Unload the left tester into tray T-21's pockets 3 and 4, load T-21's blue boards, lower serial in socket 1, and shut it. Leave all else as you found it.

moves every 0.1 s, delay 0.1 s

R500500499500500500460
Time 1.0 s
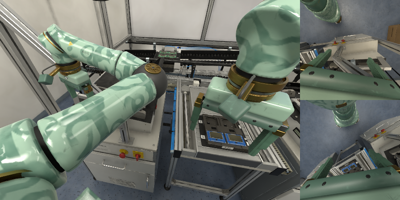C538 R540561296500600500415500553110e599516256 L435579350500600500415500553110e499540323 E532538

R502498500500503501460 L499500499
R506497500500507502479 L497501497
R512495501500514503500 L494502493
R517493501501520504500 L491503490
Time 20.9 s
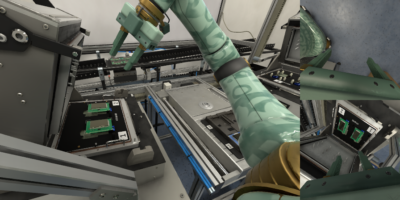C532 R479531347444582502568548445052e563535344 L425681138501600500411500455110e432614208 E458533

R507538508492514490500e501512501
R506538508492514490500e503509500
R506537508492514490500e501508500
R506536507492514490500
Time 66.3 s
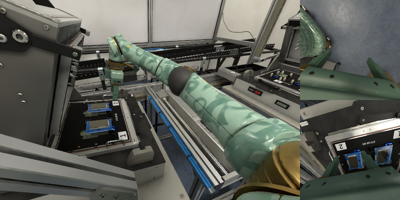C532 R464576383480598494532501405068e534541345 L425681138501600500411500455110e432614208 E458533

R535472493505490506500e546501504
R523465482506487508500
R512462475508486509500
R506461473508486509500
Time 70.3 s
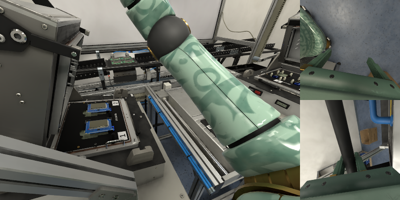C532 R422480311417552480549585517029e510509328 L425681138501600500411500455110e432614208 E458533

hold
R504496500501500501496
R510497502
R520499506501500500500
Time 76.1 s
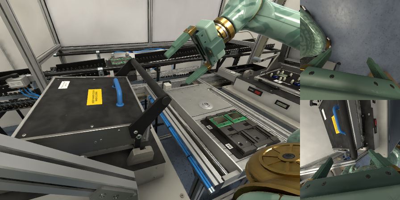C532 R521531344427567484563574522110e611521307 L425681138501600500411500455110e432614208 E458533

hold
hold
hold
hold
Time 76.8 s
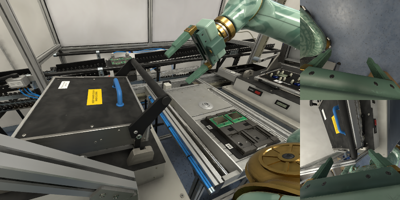C532 R521531343427567484563574522110e611520307 L425681138501600500411500455110e432614208 E458533

done
